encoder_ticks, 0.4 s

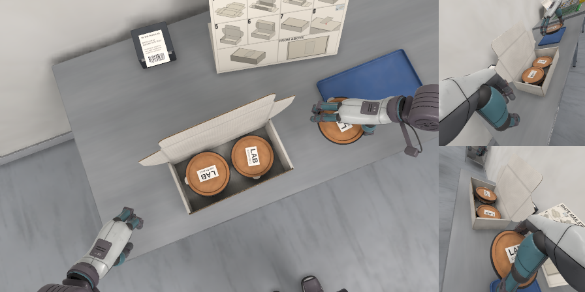R joints 97 62 -70 109 84 -56 -6, 717 -227 147, 3 1 -100, 65 76 2, 119, tips 22 -17 149, 30 137 150, 6 135 151. L joints 88 83 -60 108 104 -53 -19, 654 424 193, 0 -11 -99, -78 62 -7, 37, tips 21 -29 153, 30 -87 155, 6 -87 154. Torso joints 422. Base. Camera 635 189 1079, 17 -7 -98, -39 -92 0
3151,2755,1252,3291,3000,1415,1983,119,22,-17,149,30,137,150,6,135,151,3053,2997,1369,3279,3229,1443,1834,37,21,-29,153,30,-87,155,6,-87,154,422,0,0,2048

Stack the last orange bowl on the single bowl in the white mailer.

3171,2654,1227,3342,2895,1393,2137,118,21,-9,150,29,121,155,7,131,151,3053,2997,1369,3279,3229,1444,1833,37,21,-30,153,30,-87,155,6,-87,154,422,0,0,2048
